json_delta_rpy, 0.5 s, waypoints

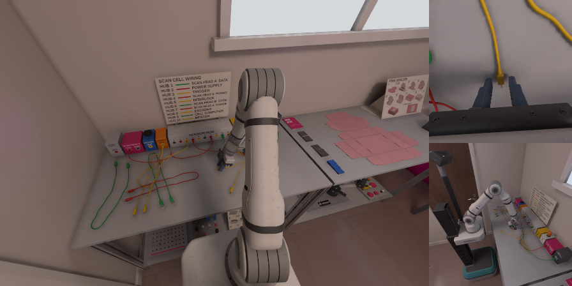R 510 -15 25, 1 35 -94, -100 1 0, 28. Base. Camera 4 132 727, 70 -16 -70, -22 -97 0

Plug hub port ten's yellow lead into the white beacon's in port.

{"arm": {"position": {"x": -0.3, "y": 0.2, "z": -9.0}, "rotation": {"roll": 0.0, "pitch": -0.1, "yaw": -0.1}}}
